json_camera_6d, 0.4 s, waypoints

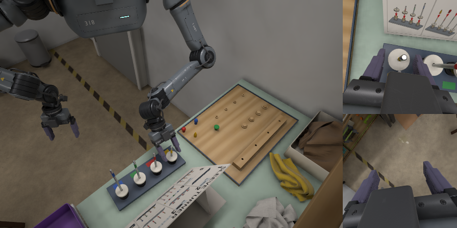R -457 91 929, 5 81 59, -99 11 -6, 94. L -1 165 905, 39 87 29, -79 48 -37, 60. Base. Camera 1632, -2 -64 -77
{"right": {"position": [-0.457, 0.091, 0.929], "rotation": [0.115, 0.577, -0.808, -0.992, 0.110, -0.062], "gripper": 0.094}, "left": {"position": [-0.001, 0.165, 0.905], "rotation": [0.466, 0.084, -0.881, -0.794, 0.480, -0.374], "gripper": 0.060}, "base": [0.000, 0.000, 0.000]}

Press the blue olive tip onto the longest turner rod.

{"right": {"position": [-0.457, 0.091, 0.929], "rotation": [0.115, 0.577, -0.808, -0.992, 0.110, -0.062], "gripper": 0.094}, "left": {"position": [-0.016, 0.118, 0.907], "rotation": [0.483, 0.071, -0.873, -0.776, 0.496, -0.389], "gripper": 0.063}, "base": [0.000, 0.000, 0.000]}
